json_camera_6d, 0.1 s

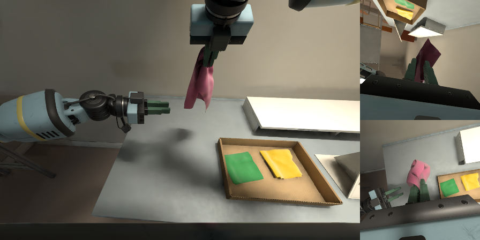R 77 -160 345, 1 28 96, 100 1 -1, 3. L -49 -43 442, 96 -1 29, -21 -70 68, 20. Base. Head 0 46. Camera 576, 0 -70 -72
{"right": {"position": [0.077, -0.160, 0.345], "rotation": [0.011, -0.959, 0.282, 1.000, 0.008, -0.012], "gripper": 0.003}, "left": {"position": [-0.049, -0.043, 0.442], "rotation": [-0.201, 0.714, 0.671, -0.213, -0.700, 0.681], "gripper": 0.020}, "base": [0.000, 0.000, 0.000], "head": [-0.001, 0.798]}

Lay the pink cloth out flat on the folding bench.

{"right": {"position": [0.077, -0.160, 0.345], "rotation": [0.011, -0.959, 0.282, 1.000, 0.008, -0.011], "gripper": 0.005}, "left": {"position": [-0.042, -0.049, 0.435], "rotation": [-0.202, 0.710, 0.674, -0.192, -0.704, 0.684], "gripper": 0.020}, "base": [0.000, 0.000, 0.000], "head": [-0.001, 0.798]}
